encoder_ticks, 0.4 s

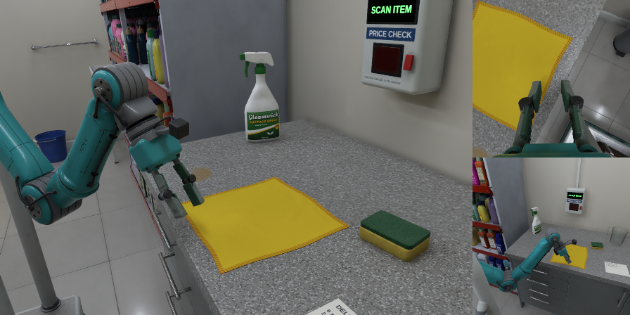R joints 53 34 105 0 -110 10, 716 -547 984, 29 -39 -87, -88 -47 -8, 32. Camera 584 -1114 1298, 35 86 -38, 91 -40 -6
2648,2438,3245,2046,792,2162,32

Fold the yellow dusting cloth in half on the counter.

2664,2553,3031,2007,792,2297,32
